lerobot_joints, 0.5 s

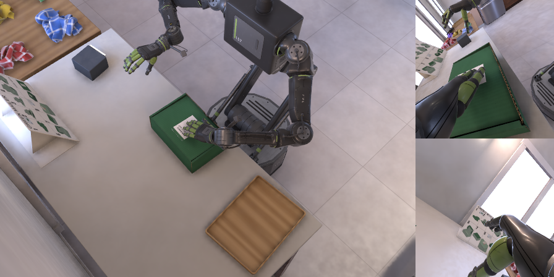R joints 19 61 -32 138 -10 -65 71, 488 -258 961, 71 -5 -71, 71 -5 71, 96, tips 15 -12 123, 21 105 125, 4 107 125, -13 107 122, -28 105 102. L joints 58 43 -56 91 98 -77 -44, 461 141 854, -11 -4 -99, -9 100 -3, 30, tips 55 -104 75, 27 -143 97, 10 -154 101, -17 -147 94, -40 -123 85. Torso joints 356. Base. Camera 1139 808 2506, -36 -35 -87, -72 70 1
{"right_j1.pos": 18.8, "right_j2.pos": 61.1, "right_j3.pos": -31.9, "right_j4.pos": 138.3, "right_j5.pos": -10.4, "right_j6.pos": -64.9, "right_j7.pos": 71.0, "right_grip.pos": 100, "right_thumb_x.pos": 14.7, "right_thumb_y.pos": -11.9, "right_thumb_z.pos": 122.8, "right_index_x.pos": 21.5, "right_index_y.pos": 104.6, "right_index_z.pos": 124.6, "right_middle_x.pos": 3.7, "right_middle_y.pos": 106.6, "right_middle_z.pos": 125.0, "right_ring_x.pos": -12.8, "right_ring_y.pos": 106.6, "right_ring_z.pos": 122.0, "right_little_x.pos": -28.3, "right_little_y.pos": 104.6, "right_little_z.pos": 102.1, "left_j1.pos": 58.0, "left_j2.pos": 43.0, "left_j3.pos": -55.7, "left_j4.pos": 91.4, "left_j5.pos": 98.5, "left_j6.pos": -77.2, "left_j7.pos": -44.0, "left_grip.pos": 31, "left_thumb_x.pos": 55.4, "left_thumb_y.pos": -103.8, "left_thumb_z.pos": 74.8, "left_index_x.pos": 26.6, "left_index_y.pos": -143.3, "left_index_z.pos": 97.1, "left_middle_x.pos": 10.3, "left_middle_y.pos": -153.6, "left_middle_z.pos": 101.1, "left_ring_x.pos": -16.6, "left_ring_y.pos": -147.0, "left_ring_z.pos": 94.5, "left_little_x.pos": -39.7, "left_little_y.pos": -123.3, "left_little_z.pos": 84.6, "t1.pos": 356.4, "forward.pos": 0.0, "left.pos": 0.0, "turn_left.pos": 0.0}

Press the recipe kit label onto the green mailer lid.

{"right_j1.pos": 18.9, "right_j2.pos": 61.0, "right_j3.pos": -32.0, "right_j4.pos": 138.1, "right_j5.pos": -10.3, "right_j6.pos": -64.9, "right_j7.pos": 70.9, "right_grip.pos": 100, "right_thumb_x.pos": 14.8, "right_thumb_y.pos": -12.1, "right_thumb_z.pos": 122.8, "right_index_x.pos": 21.5, "right_index_y.pos": 106.3, "right_index_z.pos": 123.9, "right_middle_x.pos": 3.7, "right_middle_y.pos": 106.3, "right_middle_z.pos": 124.7, "right_ring_x.pos": -12.7, "right_ring_y.pos": 105.9, "right_ring_z.pos": 122.0, "right_little_x.pos": -27.7, "right_little_y.pos": 104.9, "right_little_z.pos": 101.7, "left_j1.pos": 61.0, "left_j2.pos": 38.5, "left_j3.pos": -57.1, "left_j4.pos": 83.2, "left_j5.pos": 96.3, "left_j6.pos": -79.6, "left_j7.pos": -45.3, "left_grip.pos": 16, "left_thumb_x.pos": 55.5, "left_thumb_y.pos": -104.2, "left_thumb_z.pos": 75.0, "left_index_x.pos": 26.4, "left_index_y.pos": -142.7, "left_index_z.pos": 96.7, "left_middle_x.pos": -6.5, "left_middle_y.pos": -142.3, "left_middle_z.pos": 112.6, "left_ring_x.pos": -19.6, "left_ring_y.pos": -143.7, "left_ring_z.pos": 98.6, "left_little_x.pos": -39.6, "left_little_y.pos": -122.7, "left_little_z.pos": 85.2, "t1.pos": 356.2, "forward.pos": 0.0, "left.pos": 0.0, "turn_left.pos": 0.0}
